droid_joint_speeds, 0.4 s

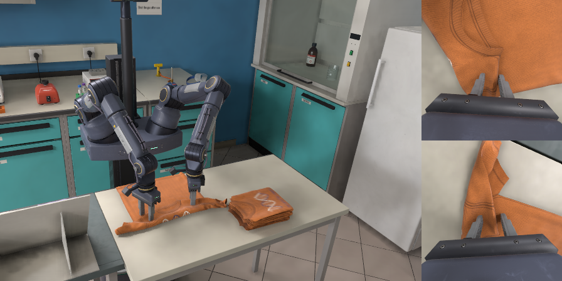R joints -11 64 -5 77 -22 44 -90, 559 -104 19, 0 0 -100, -91 -42 0, 40. L joints 6 64 22 83 -54 52 116, 535 105 18, -1 0 -100, -94 34 0, 30. Torso joints 575. Base. Camera 1667 -454 898, -79 44 -43, 46 89 6

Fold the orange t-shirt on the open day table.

[0.00, 0.01, 0.01, -0.03, 0.00, 0.01, 0.00, 0.81, 0.00, 0.02, 0.00, -0.03, 0.01, 0.01, -0.01, 0.81, 0.000, 0.000, 0.000, 0.000]
